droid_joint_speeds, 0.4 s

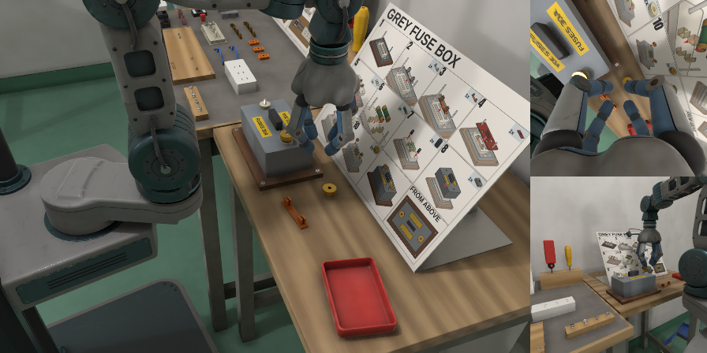R joints 35 -17 -12 116 -1 75 70, 456 -173 114, 1 0 -100, 6 -100 0, 33, tips 0 -26 157, 26 0 157, 0 26 157, -26 0 157. Torso joints 455. Base. Camera 29 -737 633, 37 66 -65, 87 -49 0

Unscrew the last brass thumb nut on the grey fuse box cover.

[-0.48, 0.49, -0.35, 0.15, -0.02, 0.19, 1.98, 0.80, 0.000, 0.000, 0.000, 0.000, 0.000, 0.000, 0.000, 0.000, 0.000, 0.000, 0.000, 0.000, 0.000, 0.000, 0.000, 0.000]
